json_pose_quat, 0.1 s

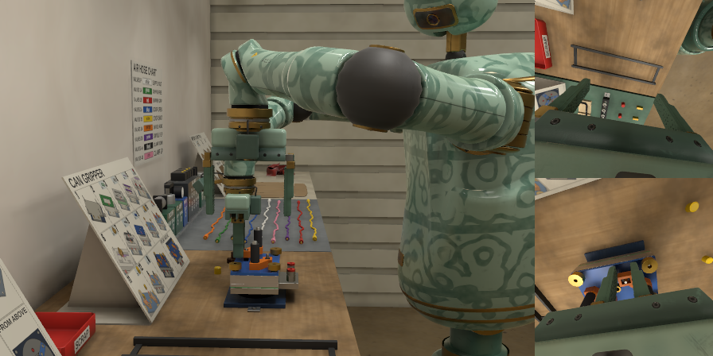R 475 -35 93, 0 1 -100, 5 -100 -1, 23. L 423 254 233, 1 1 -100, -100 -3 -1, 108. Base. Camera 324 1140 384, 8 -99 -12, -100 -8 0
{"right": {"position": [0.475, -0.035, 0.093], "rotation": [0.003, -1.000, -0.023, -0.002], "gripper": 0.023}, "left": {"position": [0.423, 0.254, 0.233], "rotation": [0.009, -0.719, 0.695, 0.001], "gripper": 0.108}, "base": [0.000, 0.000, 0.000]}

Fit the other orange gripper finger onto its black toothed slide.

{"right": {"position": [0.476, -0.035, 0.088], "gripper": 0.000}}
